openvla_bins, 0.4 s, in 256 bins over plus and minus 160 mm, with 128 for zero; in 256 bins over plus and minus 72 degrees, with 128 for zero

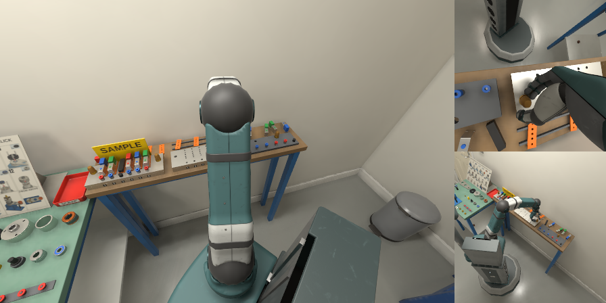R 10 -49 826, 34 23 91, -45 89 -6, 36, tips 16 20 124, 24 73 125, 6 71 125. Base. Head -53 44. Camera 600, 0 -72 -69

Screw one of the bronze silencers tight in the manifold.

128 128 128 128 128 128 66 127 134 128 128 121 128 128 124 128 128 128 128 128 128
